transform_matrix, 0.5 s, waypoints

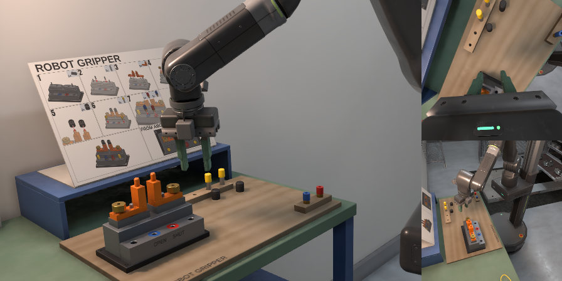R 572 180 1003, 6 -18 -98, -95 -33 0, 39. Base. Camera -28 998 1308, 55 -80 -25, -83 -55 -6
matrix: 0.321 -0.945 0.060 0.572 -0.927 -0.326 -0.184 0.180 0.194 0.004 -0.981 1.003; gripper: 0.039
base: 0.000 0.000 0.000

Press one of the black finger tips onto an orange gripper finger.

matrix: 0.630 -0.674 0.385 0.566 -0.574 -0.739 -0.353 0.052 0.523 0.002 -0.852 0.966
